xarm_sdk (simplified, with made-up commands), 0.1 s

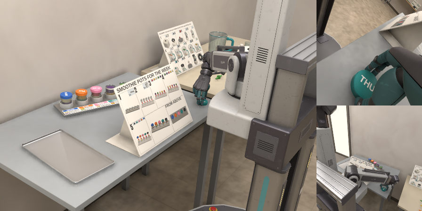R 370 -216 15, 0 0 -100, -21 98 0, 52, tips 15 13 122, 24 80 123, 6 79 123, -9 30 74, -17 31 65. Base. Camera -546 1528 914, 51 -74 -44, -80 -59 6
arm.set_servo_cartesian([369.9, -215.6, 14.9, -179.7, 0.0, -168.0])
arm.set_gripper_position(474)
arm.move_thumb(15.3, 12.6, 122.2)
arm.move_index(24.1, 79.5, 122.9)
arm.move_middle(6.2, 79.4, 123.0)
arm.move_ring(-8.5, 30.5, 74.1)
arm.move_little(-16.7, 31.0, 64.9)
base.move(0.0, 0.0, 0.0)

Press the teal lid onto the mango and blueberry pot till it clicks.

arm.set_servo_cartesian([369.9, -215.9, 23.0, -179.7, 0.0, -168.0])
arm.set_gripper_position(340)
arm.move_thumb(16.1, 33.4, 118.2)
arm.move_index(22.8, 66.8, 122.1)
arm.move_middle(6.1, 65.6, 120.1)
arm.move_ring(-8.6, 29.5, 70.1)
arm.move_little(-15.7, 30.0, 60.9)
base.move(0.0, -0.2, 0.0)
